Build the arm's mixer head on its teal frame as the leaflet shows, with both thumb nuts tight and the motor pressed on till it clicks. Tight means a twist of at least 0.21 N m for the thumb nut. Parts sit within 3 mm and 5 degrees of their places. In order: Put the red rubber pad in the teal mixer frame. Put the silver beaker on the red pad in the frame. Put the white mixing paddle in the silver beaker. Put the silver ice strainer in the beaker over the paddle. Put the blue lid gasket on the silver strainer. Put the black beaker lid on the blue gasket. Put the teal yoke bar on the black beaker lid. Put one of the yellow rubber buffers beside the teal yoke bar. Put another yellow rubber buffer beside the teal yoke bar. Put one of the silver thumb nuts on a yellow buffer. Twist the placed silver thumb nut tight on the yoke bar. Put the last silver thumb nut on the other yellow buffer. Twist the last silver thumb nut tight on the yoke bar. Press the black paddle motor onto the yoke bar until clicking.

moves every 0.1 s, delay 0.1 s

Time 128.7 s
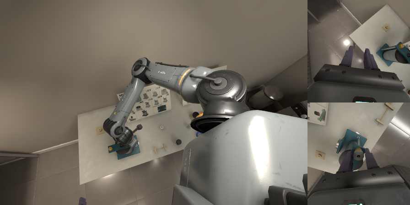C563 R463702278501600500587499450038e488606342 L411678205451581533556500583034e454588111

R501500500499449500500
R500500501499449500500e492488499
R499500500500449500500
R500500499500449500500
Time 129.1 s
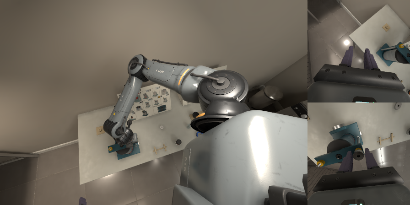C563 R463702278501600500597499526038e484601341 L411678205451581533556500583034e454588111

R500500500499449500500
R500499501499450500500e492487498
R500499500500449500500
R500500499500449500500
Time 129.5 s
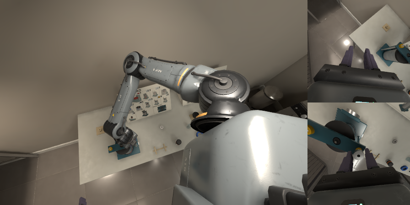C563 R463702278501600500550500586038e481596340 L411678205451581533556500583034e454588111

R500500500499449500500
R500500501499449500500e491486495
R500500500500449500500
R500499499500449500500
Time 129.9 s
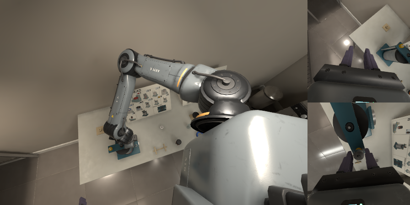C563 R463703278501600500474500597038e477591338 L411678205451581533556500583034e454588111

R500500500499449500500
R500500500499449500500e497495498
R500500500500449500500
R500500500500449500500e500500500
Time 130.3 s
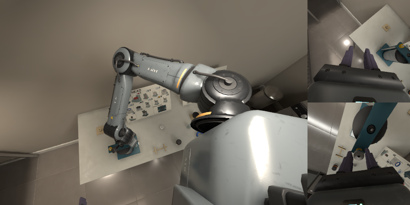C563 R463703278501600500413501550038e474587336 L411678205451581533556500583034e454589112

R499499500499450500500
R501500501500461500500e500499501
R500500500500481500500
hold
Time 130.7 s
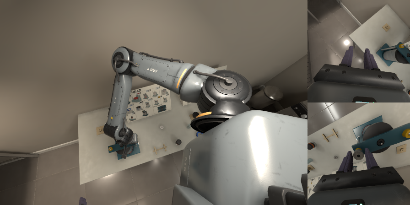C563 R463702278500600500401500488038e473586335 L411678205451581533556500583034e454589112

hold
R500500500500501500462
hold
hold
